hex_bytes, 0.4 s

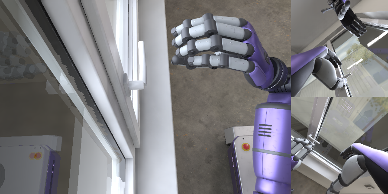R 139 414 657, 0 100 0, -100 0 -2, 168, tips 26 -18 216, 37 182 218, 7 183 219, -22 184 213, -49 181 180. L 47 575 418, -100 0 -2, 0 100 0, 71, tips 26 -33 218, 37 -130 219, 7 -130 219, -22 -131 212, -48 -135 191. Camera 1842, -6 89 45, 100 7 0

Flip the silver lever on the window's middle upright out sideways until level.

8007FF8008008008000008008008008008008008008008008008008008008008007F77FA65580080080093B800800800800800800800800800800800800800800800
